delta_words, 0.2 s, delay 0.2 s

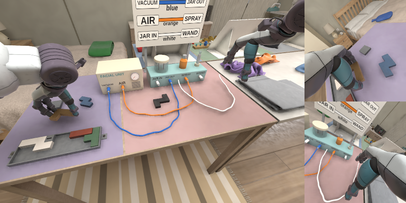R 356 250 475, 0 100 2, -3 -2 100, 119, tips 21 -14 152, 30 128 154, 5 130 155. L -368 371 334, -1 100 0, 100 1 -10, 78, tips 22 -9 154, 30 -107 155, 6 -107 155. Camera 1234, 0 69 73, 100 0 0

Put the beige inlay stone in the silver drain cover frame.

R right 0 tipaway 0t500500500i500502500m500499500 L left 1 up 3 near 15 cw 17 close 15t501485500i500510500m500507499
